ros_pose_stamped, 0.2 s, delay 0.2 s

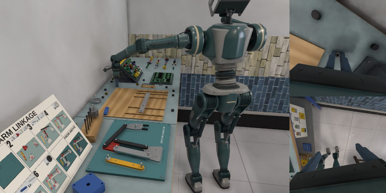R 537 -266 240, 0 0 -100, 0 -100 0, 110. L 322 698 12, 0 0 -100, 100 -9 0, 16. Base. Camera -1297 764 652, 89 -16 -42, -18 -98 -1
right_pose: {position: {x: 0.5371, y: -0.2659, z: 0.2405}, orientation: {x: -1.000, y: 0.000, z: 0.000, w: 0.000}}
right_gripper: {position: 0.1100}
left_pose: {position: {x: 0.3216, y: 0.6976, z: 0.0120}, orientation: {x: -0.737, y: -0.676, z: -0.001, w: 0.001}}
left_gripper: {position: 0.0162}
base: {forward: 0.0000, left: 0.0000, turn_left: 0.000}

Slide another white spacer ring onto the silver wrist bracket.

right_pose: {position: {x: 0.5373, y: -0.2655, z: 0.2405}, orientation: {x: -1.000, y: 0.000, z: 0.000, w: 0.000}}
left_pose: {position: {x: 0.3170, y: 0.6912, z: 0.0331}, orientation: {x: -0.737, y: -0.676, z: 0.000, w: 0.001}}
left_gripper: {position: 0.0101}
base: {forward: 0.0000, left: 0.0001, turn_left: 0.000}
